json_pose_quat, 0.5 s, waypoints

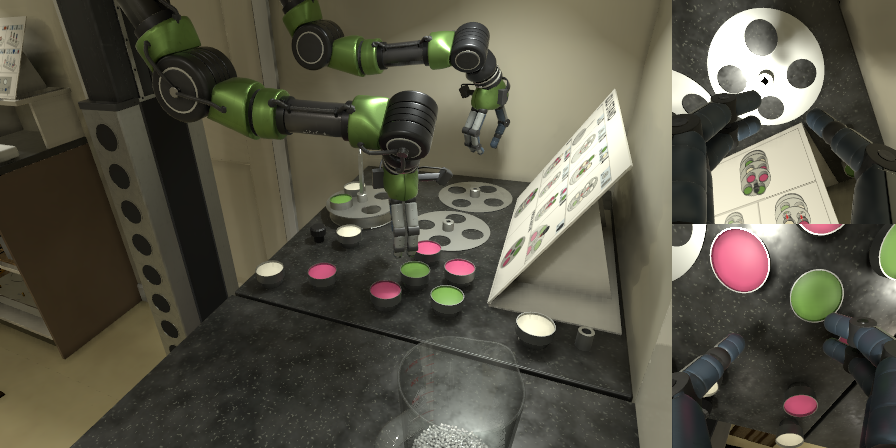R 550 -101 942, -1 1 -100, 48 -88 -1, 65, tips 0 -42 146, 12 40 146, -12 40 147. L 631 295 988, 0 0 -100, 58 81 0, 37, tips 0 27 145, 12 -27 146, -12 -27 146. Base. Camera 771 -762 1353, -41 78 -48, 90 43 -7
{"right": {"position": [0.550, -0.101, 0.942], "rotation": [0.004, -0.969, -0.246, 0.002], "gripper": 0.065, "thumb": [0.000, -0.042, 0.146], "index": [0.012, 0.040, 0.146], "middle": [-0.012, 0.040, 0.147]}, "left": {"position": [0.631, 0.295, 0.988], "rotation": [0.001, -0.304, -0.953, 0.000], "gripper": 0.037, "thumb": [0.000, 0.027, 0.145], "index": [0.012, -0.027, 0.146], "middle": [-0.012, -0.027, 0.146]}, "base": [0.000, 0.000, 0.000]}

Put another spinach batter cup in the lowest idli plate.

{"right": {"position": [0.585, -0.119, 0.899], "rotation": [-0.001, -0.967, -0.256, -0.002]}, "left": {"thumb": [0.000, 0.028, 0.146], "index": [0.012, -0.026, 0.146], "middle": [-0.012, -0.026, 0.146]}}
